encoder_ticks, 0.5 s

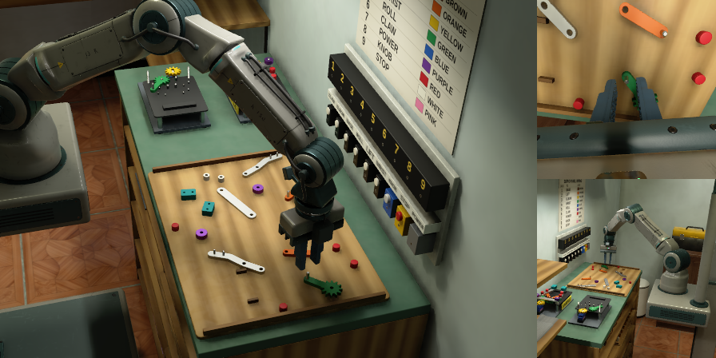R joints 29 54 -21 73 20 57 -157, 540 -406 61, -1 1 -100, 97 25 0, 22. Torso joints 481. Base. Camera 127 -1375 1038, 26 76 -60, 95 -30 3
2372,2658,1812,2883,2276,2697,261,22,481,0,0,2048

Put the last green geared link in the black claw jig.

2381,2673,1819,2877,2279,2680,249,22,481,0,0,2048
